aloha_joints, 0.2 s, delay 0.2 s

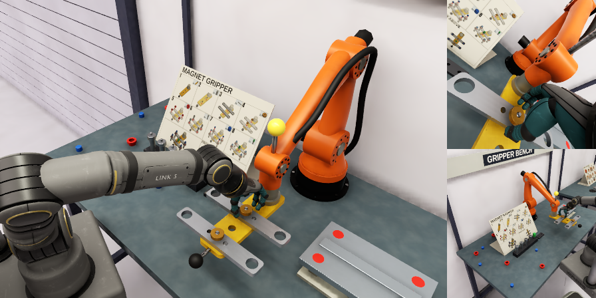R joints -84 -32 -93 113 -35 33 1, 483 -122 166, -1 -1 -100, 100 6 -1, 44, tips 13 11 104, 18 67 105, 3 68 105. Torso joints 554. Base. Camera 123 -597 782, 42 68 -60, 86 -52 1
[-1.462, -0.552, -1.618, 1.965, -0.611, 0.577, 0.018, 0.55, 0.013, 0.011, 0.104, 0.018, 0.067, 0.105, 0.003, 0.068, 0.105, 0.554, 0.000, 0.000, 0.000]

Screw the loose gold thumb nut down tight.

[-1.682, -1.108, -1.541, 1.586, -0.621, 1.157, -0.894, 0.56, 0.013, 0.011, 0.104, 0.018, 0.068, 0.105, 0.003, 0.068, 0.105, 0.554, 0.000, 0.000, 0.000]
